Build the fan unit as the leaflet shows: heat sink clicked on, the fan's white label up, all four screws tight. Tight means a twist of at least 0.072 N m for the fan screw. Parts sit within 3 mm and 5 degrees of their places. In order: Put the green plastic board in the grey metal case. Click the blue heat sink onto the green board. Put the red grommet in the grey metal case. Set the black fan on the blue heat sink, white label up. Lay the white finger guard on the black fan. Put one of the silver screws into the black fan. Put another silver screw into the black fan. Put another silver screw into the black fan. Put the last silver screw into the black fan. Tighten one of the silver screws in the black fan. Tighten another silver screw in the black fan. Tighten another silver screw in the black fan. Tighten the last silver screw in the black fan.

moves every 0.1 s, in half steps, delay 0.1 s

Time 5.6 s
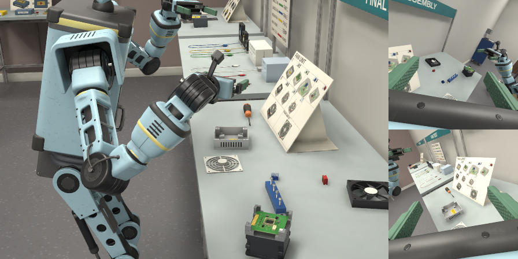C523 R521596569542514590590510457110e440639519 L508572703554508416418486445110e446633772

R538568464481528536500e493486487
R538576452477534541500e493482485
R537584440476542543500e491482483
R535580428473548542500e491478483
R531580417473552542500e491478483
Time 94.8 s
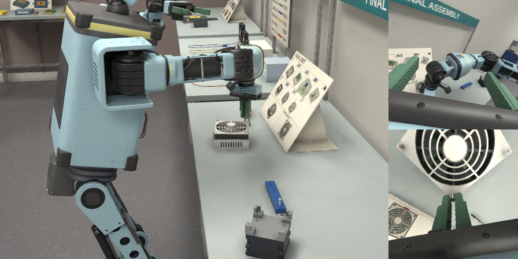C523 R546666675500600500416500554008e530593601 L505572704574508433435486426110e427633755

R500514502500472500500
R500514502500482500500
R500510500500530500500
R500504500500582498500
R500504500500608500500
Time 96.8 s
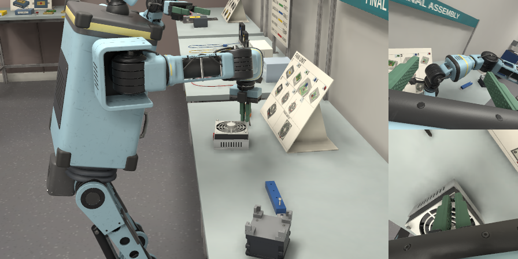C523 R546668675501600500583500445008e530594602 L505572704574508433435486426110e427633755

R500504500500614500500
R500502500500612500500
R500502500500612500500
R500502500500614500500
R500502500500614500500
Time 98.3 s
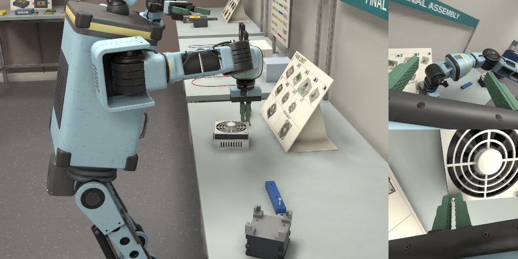C523 R546669676501600500400501495008e529589604 L505572704574508433435486426110e427633755

R500502500500498500506
hold
hold
hold
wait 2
R501478488500496502500
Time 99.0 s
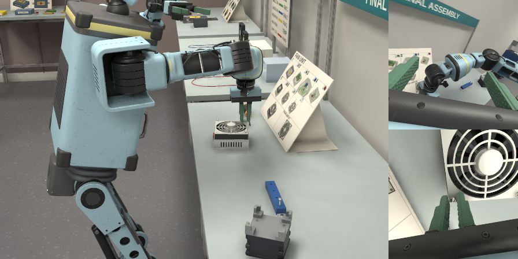C523 R546669676501600500400501494014e529589604 L505572704574508433435486426110e427633755

R502458470500490502512
R507460430500478500500
R508476392500466500500
R509488370500458500500
R510494366500456500500
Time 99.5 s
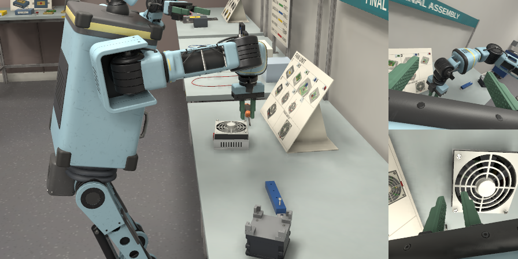C523 R547661662501600500402501478026e535582589 L505572705574508433435486426110e427633755

R510496366500454502500e509480374
R510498366500454502500e499482376
R508498366498454502500
R508500366498456500500
R510500368500456500500
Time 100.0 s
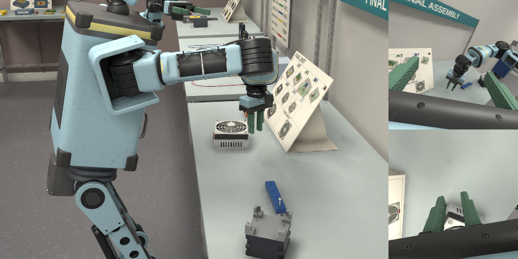C523 R550660626500600500420501440026e537577555 L505572704574508433435486426110e427633755

R512504368500456500500
R512506368498456502500e452504388
R510506368498454502500e444504394
R510508368500454500500e437510399
R510512368500456500500e433516407
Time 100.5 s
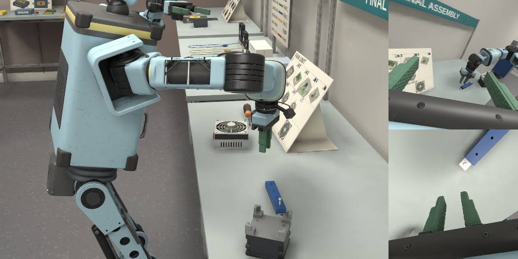C523 R553661590500600500451500413026e525578523 L505571704574508433435486426110e427633755

R509514370500456500500e428526415
R511514372500454500500e425534424
R511518372498456500500
R511522382498460500500
R506534420500472500500
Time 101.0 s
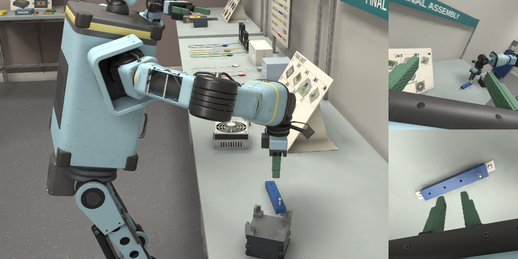C523 R555664554500600501491501400026e505585500 L505571704574508433435486426110e427633755

R503538460500486500500
R501526486
hold
hold
hold
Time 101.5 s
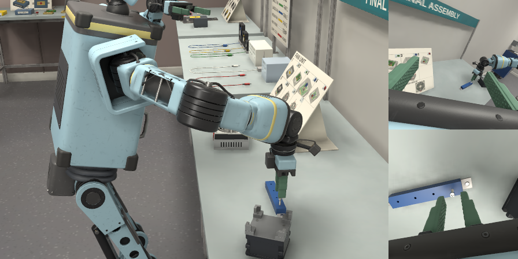C523 R556671543500600500504500400026e501588497 L505572704574508433435486426110e427633755

hold
R502510502500498498500
R502520504498498498500
R500522502
R500518500
R500510500
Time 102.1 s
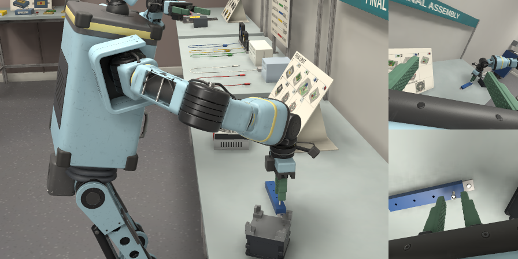C523 R556674543501600499505499400026e502588498 L505572704574508433435486426110e427633755

hold
R500500500
R500500500500500500474
hold
hold
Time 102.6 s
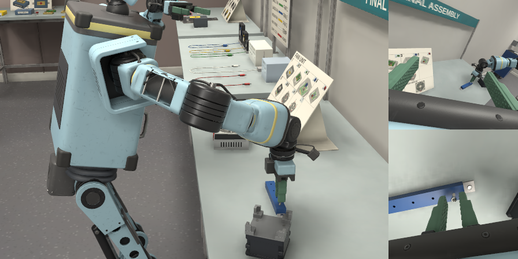C523 R556676543501600499505499400013e502589498 L505572704574508433435486426110e427633755

hold
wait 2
R500482500
R500464500
R500456500
R498462500
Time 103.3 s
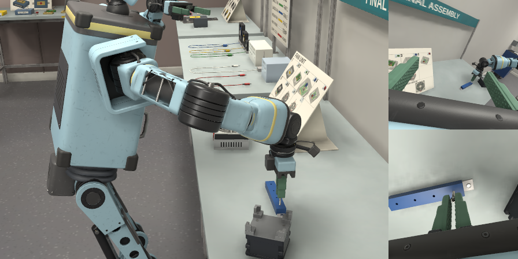C523 R556672543501600499505499400008e501588497 L505572704574508433435486426110e427633755

R500478500
hold
R500500500
hold
R498498504500496500500
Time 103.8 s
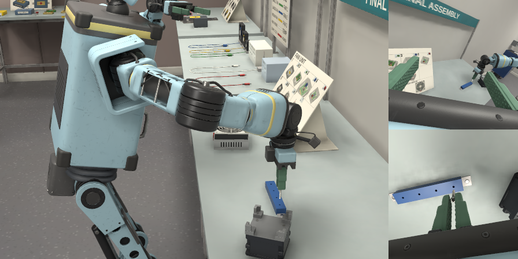C523 R556667543501600499505499400008e500587496 L505572704574508433435486426110e427633755

R493484520500476500500
R485470543500452500500
R477464567500426500500
R470466584500404500500
R467476592500396500500e540480529
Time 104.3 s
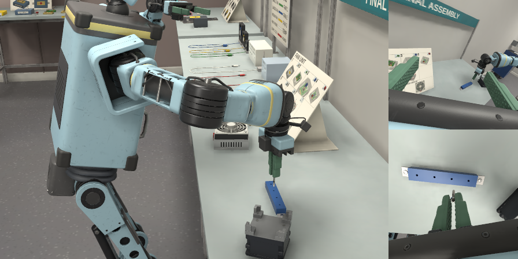C523 R552660554501600499546499411008e502586498 L505572704574508433435486426110e427633755

R467486592502394502500e547478540
R467490592502394502500e549482544
R465490594502394500500e551484550
R465494592500394500500e554486558
R469488592500394500500e554484564
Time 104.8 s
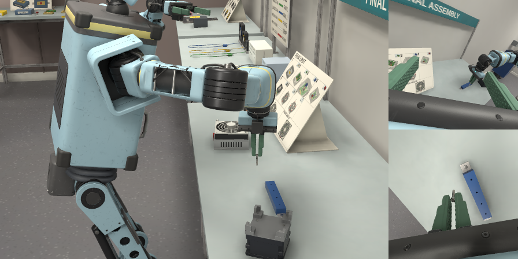C523 R543657579501600500600499491008e514582509 L505572704574508433435486426110e427633755

R467490592500394502500e553484570
R467492592500394502500e551486576
R467490592502394500500e545486577
R467490592502394500500e540486585
R467490592500394500500e538490591
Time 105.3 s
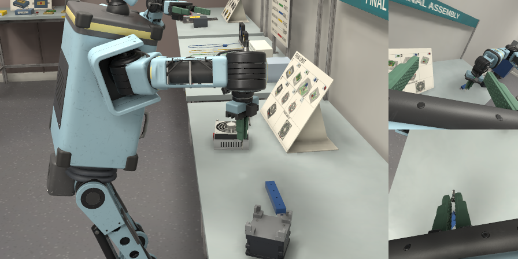C523 R534654605500600500561500579008e528577528 L505572704574508433435486426110e427633755

R467492592500394500500e533492595
R467496590500394502500e527496594
R467496592500392500500e519498596
R467498592500394500500e513502595
R467500592502394500500e507504599
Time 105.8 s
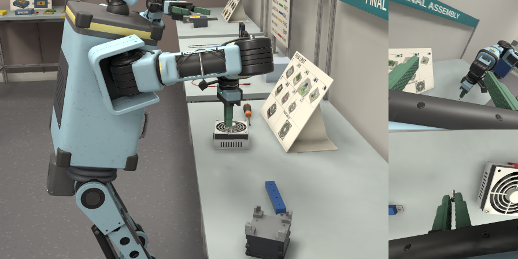C523 R525652630501600499466501594008e536576554 L505571704574508433435486426110e427633755

R467506592502394500500
R470508586502400500500
R480522561500430500500
R490536531500462500500
R495528512502484500500
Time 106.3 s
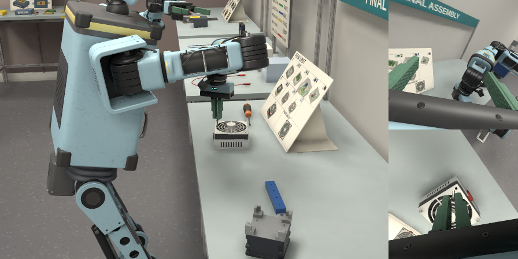C523 R518656650501600499408501540008e537579578 L505572705574508433435486426110e427633755

hold
hold
hold
R502506500
R502514500
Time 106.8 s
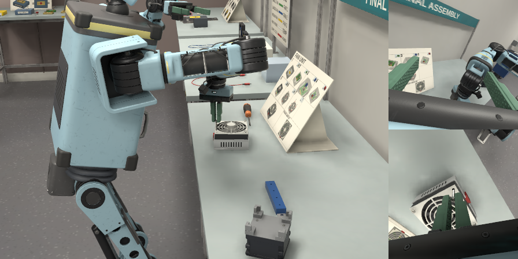C523 R517659651501600500407500536008e537581580 L505572704574508433435486426110e427633755

R502514500
R500510500
R500506500
hold
hold
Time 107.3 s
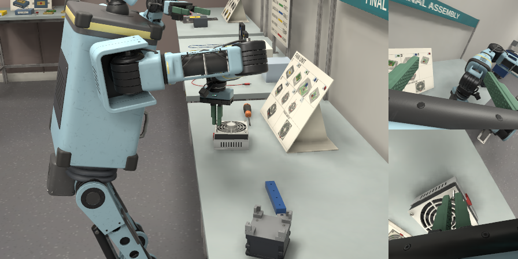C523 R518661651500600500407500536008e537583580 L505572704574508433435486426110e427633755

R500506500500488500500
R500514500500474500500
R500518500500468500500
R500518500500468500500
R500518500500468500500
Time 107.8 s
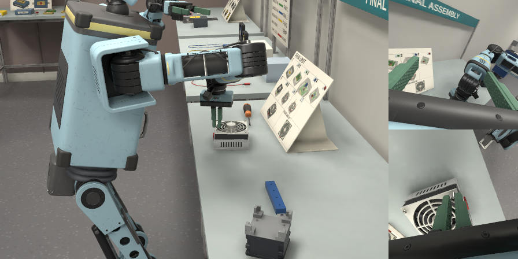C523 R518664651500600500402500518008e537585580 L505572704574508433435486426110e427633755

R500518500500468500500e500502506
R500516502500468500500
R500514502500478500500
R500508500500530500500
R502504500500582498500
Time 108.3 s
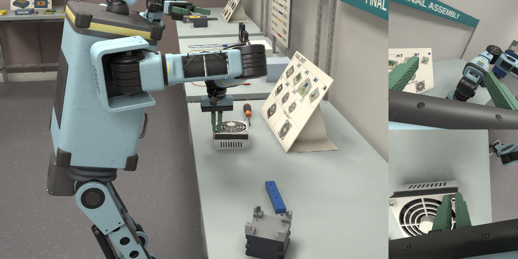C523 R517668651500600500400500496008e537586582 L505571704574508433435486426110e427633755

R502504500500608500500
R502504500500614500500
R502504500500614500500e500504500
R502504498500614500500
R502504498500614500500
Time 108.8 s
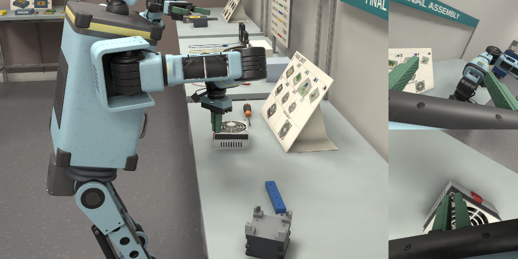C523 R517668651500600500442500581008e537588581 L505572704574508433435486426110e427633755

R502504498500616500500
R502504498498614500500
R502504498498614500500e500504500
R502504498500614498500
R502502498500614498500
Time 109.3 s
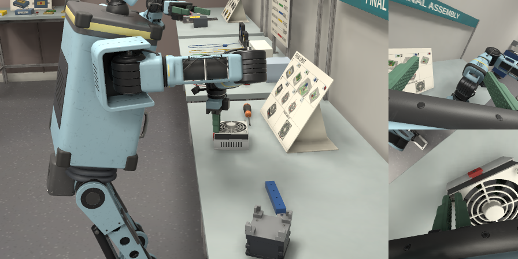C523 R517668652500600500541500591007e537590581 L505572704574508433435486426110e427633755

R502502496500614500500
R502502496500616500500
R502502496498616500500e500506498
R502502496498614500500
R502502496498614500500
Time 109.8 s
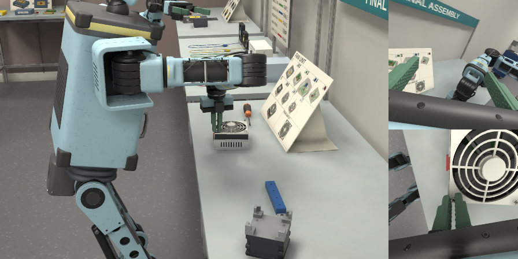C523 R517668652501600500600499510007e537592580 L505572704574508433435486426110e427633755

R500502496500614500500
R500502496500614500500e500506498
R500502498498614500500
R500502498498616500500
R500502498500614500500
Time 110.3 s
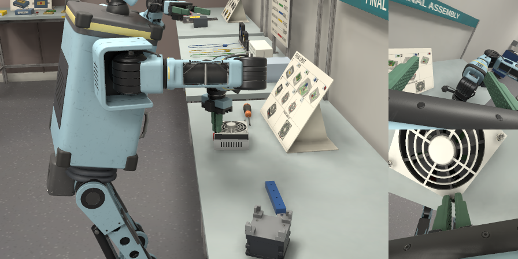C523 R518668652501600500558500419007e537594579 L505572704574508433435486426110e427633755

R500500498500614500500
R500500498500614500500e498510498
R500500498500614500500
R500500500500612500500
R500500500500612500500
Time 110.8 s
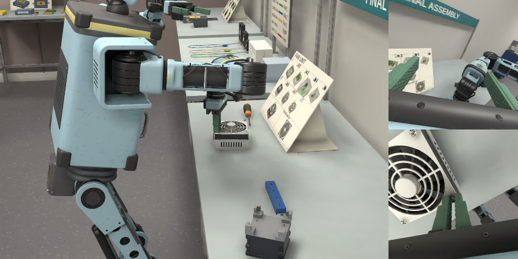C523 R518668651501600500458500409007e537597578 L505571704574508433435486426110e427633755

R500500500500604500500e500508498
R500500500500566500500
R500500500500524500500
hold
hold
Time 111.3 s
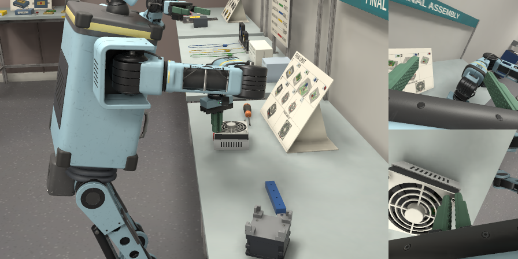C523 R518668651501600500414501450007e536599578 L505572704574508433435486426110e427633755

R500500500500500500510
R500500500500500500506
hold
hold
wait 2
R500500500500454500500
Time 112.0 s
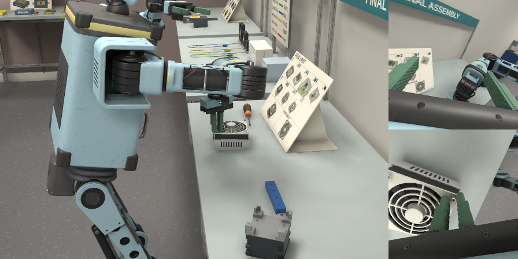C523 R518668651501600500414501450013e536599578 L505572704574508433435486426110e427633755

R500500500500406500500
R500500500500388500500
R500500500500388500500e502484504
R500500500500388500500
R500500500500390500500
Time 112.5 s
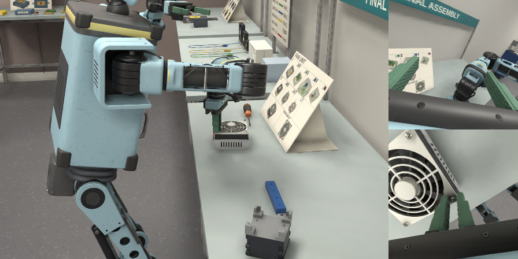C523 R518669651501600500472500404013e537597578 L505572704574508433435486426110e427633755

R500500500500388502500
R500500500500388500500e500486504
R500500500500388500500
R500500500500388500500
R500502500500388500500
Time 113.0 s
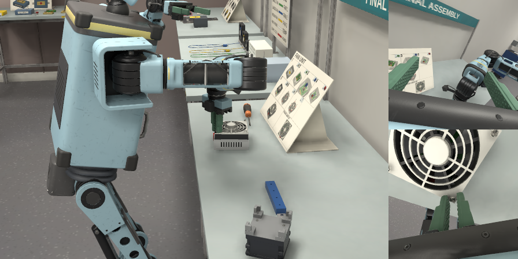C523 R518668651501600500569500428013e537594579 L505571704574508433435486426110e427633755

R500500500500388500500
R500500500500388500500e500486506
R500500500500388500500
R500500500500388500500
R500500500500388500500
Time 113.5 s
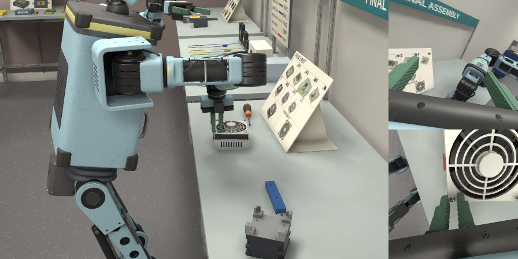C523 R518669651501600500597499523013e537591580 L505572704574508433435486426110e427633755

R500500500500388500500
R500500500500388500500
R500500500500388502500e500488506
R500500500498388500500
R500500500500388500500
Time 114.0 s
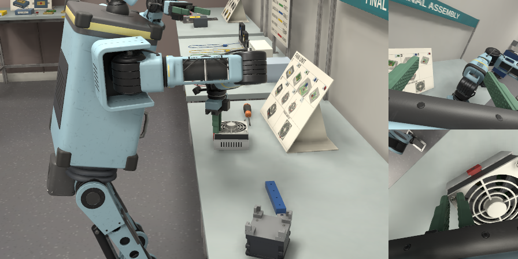C523 R518669651500600500528500596013e537589580 L505572704574508433435486426110e427633755

R500500500500388500500
R500500500500388500500
R500500500500388500500
R500500500500390500500e500490504
R500500500500396500500
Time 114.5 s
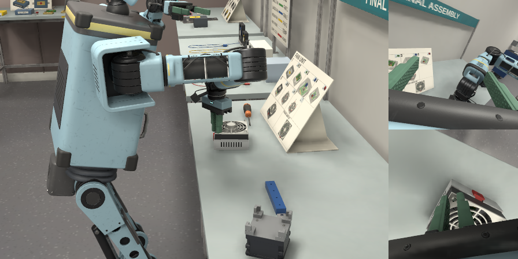C523 R518669651501600500431500572013e537588581 L505572704574508433435486426110e427633755

R500500500500434500500
hold
hold
R500500500498500500486
hold
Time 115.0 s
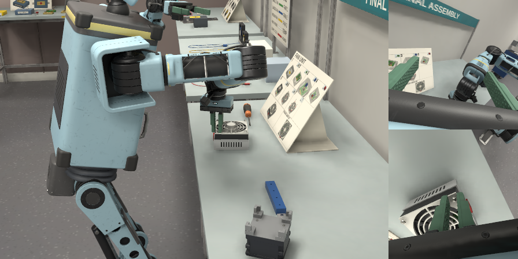C523 R518669651501600501405501531013e537587581 L505572704574508433435486426110e427633755

R500500500500500500500
hold
R500500500500508500500
R500500500500546500500
R500500500500588500500
